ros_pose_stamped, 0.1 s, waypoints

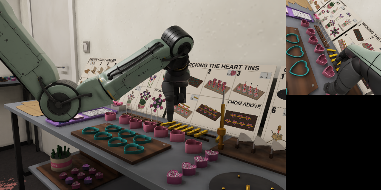R 602 -225 116, 0 0 -100, 81 59 0, 44, tips 20 13 149, 20 99 150, 8 53 90, -13 48 80. Base. Camera -26 -736 329, 68 71 -19, 72 -70 0
pose: {position: {x: 0.6018, y: -0.2248, z: 0.1165}, orientation: {x: 0.452, y: 0.892, z: 0.000, w: 0.000}}
gripper: {position: 0.0437}
thumb: {thumb_x: 0.0197, thumb_y: 0.0129, thumb_z: 0.1488}
index: {index_x: 0.0197, index_y: 0.0989, index_z: 0.1500}
middle: {middle_x: 0.0080, middle_y: 0.0525, middle_z: 0.0896}
ring: {ring_x: -0.0133, ring_y: 0.0482, ring_z: 0.0798}
base: {forward: 0.0000, left: 0.0000, turn_left: 0.000}

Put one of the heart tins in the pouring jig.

pose: {position: {x: 0.6029, y: -0.2557, z: 0.1064}, orientation: {x: 0.407, y: 0.914, z: 0.000, w: 0.000}}
gripper: {position: 0.0436}
thumb: {thumb_x: 0.0197, thumb_y: 0.0124, thumb_z: 0.1488}
index: {index_x: 0.0195, index_y: 0.0996, index_z: 0.1499}
middle: {middle_x: 0.0077, middle_y: 0.0526, middle_z: 0.0892}
ring: {ring_x: -0.0141, ring_y: 0.0481, ring_z: 0.0800}
base: {forward: -0.0005, left: 0.0000, turn_left: 0.000}
